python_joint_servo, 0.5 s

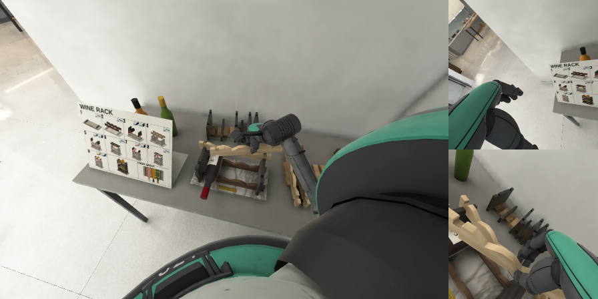R joints -15 13 8 139 3 -88 21, 358 -294 208, 1 0 -100, 94 -34 0, 8, tips 15 35 124, 24 58 125, 6 58 125, -10 43 56, -22 42 51. L joints 71 49 -16 97 57 -114 17, 484 356 566, 0 0 -100, -100 0 0, 96, tips 15 12 123, 21 -106 124, 4 -106 125, -13 -107 122, -28 -104 102. Torso joints 365. Base. Head -27 50. Camera 80 -35 656, 55 -29 -78, -45 -89 1
right.servo_j([-0.270, 0.233, 0.146, 2.434, 0.054, -1.540, 0.371])
right.gripper.move(0.008)
right.move_thumb(0.015, 0.035, 0.124)
right.move_index(0.024, 0.058, 0.125)
right.move_middle(0.006, 0.058, 0.125)
right.move_ring(-0.010, 0.043, 0.056)
right.move_little(-0.022, 0.042, 0.051)
left.servo_j([1.239, 0.860, -0.275, 1.694, 0.987, -1.992, 0.299])
left.gripper.move(0.096)
left.move_thumb(0.015, 0.012, 0.123)
left.move_index(0.021, -0.106, 0.124)
left.move_middle(0.004, -0.106, 0.125)
left.move_ring(-0.013, -0.107, 0.122)
left.move_little(-0.028, -0.104, 0.102)
torso.move(0.365)
base.move(0.000, 0.000, 0.000)
head.move(-0.470, 0.873)

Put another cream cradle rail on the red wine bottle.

right.servo_j([-0.183, 0.211, -0.317, 2.322, -0.426, -1.692, 0.904])
right.gripper.move(0.000)
right.move_thumb(0.016, 0.046, 0.120)
right.move_index(0.023, 0.052, 0.123)
right.move_middle(0.006, 0.052, 0.123)
right.move_little(-0.021, 0.041, 0.052)
left.servo_j([1.240, 0.859, -0.275, 1.694, 0.987, -1.992, 0.300])
head.move(-0.468, 0.872)
